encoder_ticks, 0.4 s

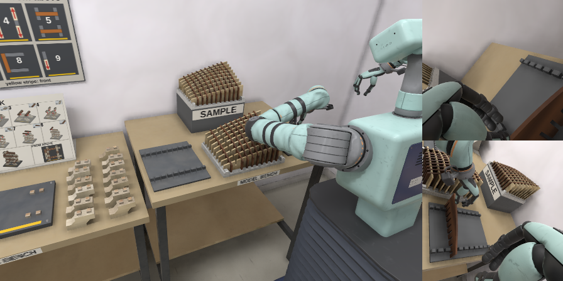R joints 27 97 10 124 134 -85 30, 393 -291 269, -1 0 -100, 77 64 0, 13, tips 13 26 105, 18 52 106, 3 52 106. L joints 76 20 -56 104 77 -126 119, 486 -53 112, 4 0 -100, -99 10 -4, 12, tips 12 -27 105, 17 -52 106, 3 -51 105. Torso joints 229. Base. Camera -328 748 658, 77 -36 -52, -40 -92 4
2360,3155,2157,3459,3573,1085,2387,13,13,26,105,18,52,106,3,52,106,2909,2279,1409,3234,2922,611,3405,12,12,-27,105,17,-52,106,3,-51,105,229,0,0,2048

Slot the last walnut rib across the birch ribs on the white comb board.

2360,3155,2157,3459,3573,1085,2388,13,13,27,105,18,52,106,3,52,105,2932,2195,1388,3153,2935,534,3535,12,13,-27,105,17,-52,106,3,-51,105,229,0,0,2048
